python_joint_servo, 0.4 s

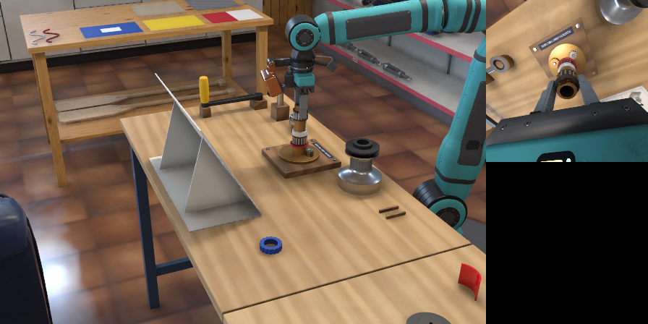R joints 5 -14 111 0 83 -6, 506 -40 982, -1 0 -100, -2 100 0, 42. Camera 884 1492 1648, -12 -88 -47, -99 15 -2
arm.servo_j([0.089, -0.250, 1.942, 0.000, 1.455, -0.104])
arm.gripper.move(0.042)

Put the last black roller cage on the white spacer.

arm.servo_j([0.089, -0.247, 2.003, 0.000, 1.388, -0.105])
arm.gripper.move(0.033)
